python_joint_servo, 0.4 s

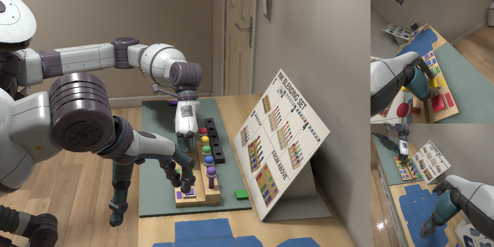R joints 88 112 -35 101 127 -74 -32, 498 -636 291, 0 0 -100, 87 50 0, 119, tips 21 -14 152, 30 130 154, 6 130 155. L joints 121 25 -82 100 102 -61 -26, 665 -151 53, 0 -3 -100, 12 99 -2, 15, tips 21 -33 153, 25 -80 155, 9 -55 79. Torso joints 281. Base. Camera 443 -1235 763, 18 86 -48, 98 -22 -3
right.servo_j([1.537, 1.958, -0.603, 1.760, 2.214, -1.298, -0.559])
right.gripper.move(0.119)
right.move_thumb(0.021, -0.014, 0.152)
right.move_index(0.030, 0.130, 0.154)
right.move_middle(0.006, 0.130, 0.155)
left.servo_j([2.118, 0.432, -1.437, 1.740, 1.782, -1.063, -0.448])
left.gripper.move(0.015)
left.move_thumb(0.021, -0.033, 0.153)
left.move_index(0.025, -0.080, 0.155)
left.move_middle(0.009, -0.055, 0.079)
torso.move(0.281)
base.move(0.000, 0.000, 0.000)

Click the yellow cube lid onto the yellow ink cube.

right.move_thumb(0.021, -0.013, 0.152)
left.servo_j([2.122, 0.429, -1.432, 1.739, 1.784, -1.071, -0.445])
left.gripper.move(0.000)
left.move_thumb(0.024, -0.060, 0.144)
left.move_index(0.028, -0.054, 0.145)
